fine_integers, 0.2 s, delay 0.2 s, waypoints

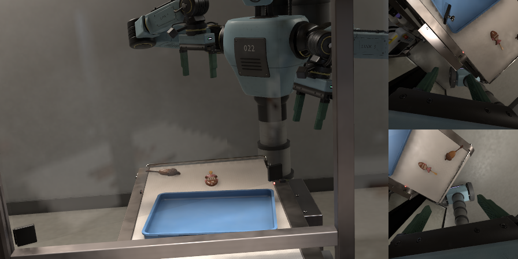R 351 -6 292, 1 0 -100, 0 -100 0, 110. L 341 379 179, 19 -16 -97, -18 -98 13, 68. Camera 1508 1162 547, -67 -70 -26, -71 70 -8
35149,-632,29210,31413,7,123,11000,34053,37899,17930,29704,-2526,3009,6822

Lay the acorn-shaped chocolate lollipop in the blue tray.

32593,-2822,30168,31417,11,-2,11000,33849,29831,11625,27341,-4734,4991,6822
